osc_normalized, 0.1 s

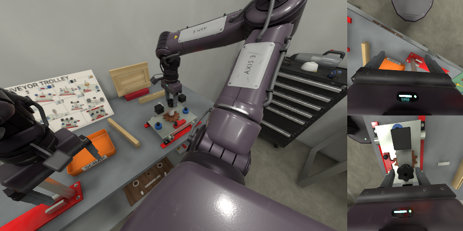R 340 -522 169, 0 0 -100, 91 -41 0, 58. L 370 -61 223, 0 0 -100, 0 100 0, 110. Camera 93 -76 538, 34 -65 -68, -89 -46 0

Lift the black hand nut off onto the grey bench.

[0.002, 0.000, -0.002, 0.001, 0.001, -0.104, -0.05, 0.000, 0.000, 0.000, 0.000, 0.000, 0.000, -1.00]
